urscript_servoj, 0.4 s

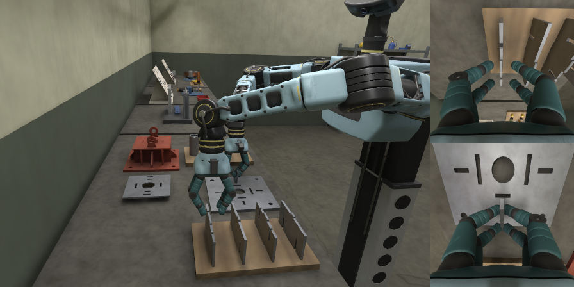R joints 83 34 -103 100 85 -68 67, 440 -74 45, -2 13 -99, 100 0 -2, 0, tips 19 -7 129, 19 8 130, -19 8 130, -19 -8 130. L joints 104 30 -122 70 100 -78 36, 575 261 126, 0 21 -98, -100 0 0, 28, tips 19 22 131, 19 -22 131, -19 -22 131, -19 22 131. Torso joints 737. Base. Camera 659 820 498, -14 -93 -35, -99 14 3
servoj([1.4506, 0.5850, -1.8011, 1.7530, 1.4817, -1.1844, 1.1775]) # right
rq_move(255) # right
set_thumb([0.019, -0.007, 0.129]) # right
set_index([0.019, 0.008, 0.130]) # right
set_middle([-0.019, 0.008, 0.130]) # right
set_ring([-0.019, -0.008, 0.130]) # right
servoj([1.8100, 0.5269, -2.1299, 1.2226, 1.7498, -1.3601, 0.6214]) # left
rq_move(192) # left
set_thumb([0.019, 0.022, 0.131]) # left
set_index([0.019, -0.022, 0.131]) # left
set_middle([-0.019, -0.022, 0.131]) # left
set_ring([-0.019, 0.022, 0.131]) # left
set_torso([0.737])
set_base([0.000, 0.000, 0.0000])

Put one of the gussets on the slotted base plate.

servoj([1.4271, 0.5658, -1.8135, 1.7200, 1.4701, -1.1713, 1.1689]) # right
set_thumb([0.019, 0.013, 0.118]) # right
set_index([0.019, -0.023, 0.109]) # right
set_middle([-0.019, -0.023, 0.109]) # right
set_ring([-0.019, 0.022, 0.110]) # right
servoj([1.8034, 0.5170, -2.1277, 1.2012, 1.7541, -1.3631, 0.6106]) # left
rq_move(190) # left
set_index([0.019, -0.023, 0.132]) # left
set_middle([-0.019, -0.023, 0.132]) # left
set_ring([-0.019, 0.022, 0.132]) # left
set_torso([0.736])
set_base([0.000, 0.000, 0.0002])
